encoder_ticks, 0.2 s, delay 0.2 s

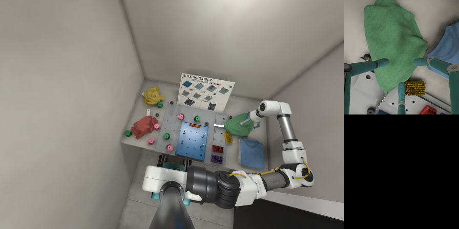R joints 43 72 -43 85 -104 90 9, 485 -490 917, 0 0 -100, -100 4 0, 58, tips 0 -36 199, 30 17 200, -31 18 200. Torso joints 417. Base. Camera 43 -2 1919, 40 7 -92, 16 -99 -1
2539,2868,1562,3012,870,3071,2151,58,0,-36,199,30,17,200,-31,18,200,417,0,0,2048

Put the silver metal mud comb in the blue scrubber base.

2490,2846,1542,2975,852,2996,2136,61,0,-37,199,31,18,199,-32,19,200,417,0,0,2048
